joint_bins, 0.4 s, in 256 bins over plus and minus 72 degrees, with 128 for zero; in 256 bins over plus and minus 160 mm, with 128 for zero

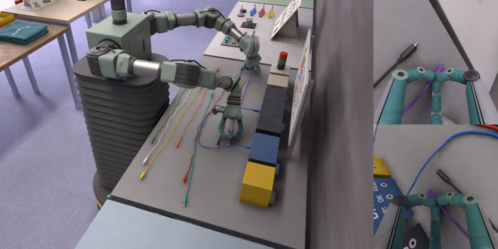R joints 94 5 -122 68 120 -111 0, 591 -156 18, 10 -58 -81, -14 80 -59, 4, tips 0 -9 131, 10 5 133, -10 4 133. L joints 89 47 -111 73 92 -99 -34, 585 520 17, 9 58 -81, 11 80 58, 5, tips 0 9 131, 10 -5 132, -10 -4 132. Torso joints 350. Base. Camera 733 -1167 896, -25 74 -62, 95 32 1

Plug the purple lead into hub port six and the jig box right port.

137 132 134 147 122 127 117 0 128 130 128 125 127 126 130 127 127 137 137 132 148 124 126 113 0 128 125 126 126 130 126 130 130 127 128 128 128 128
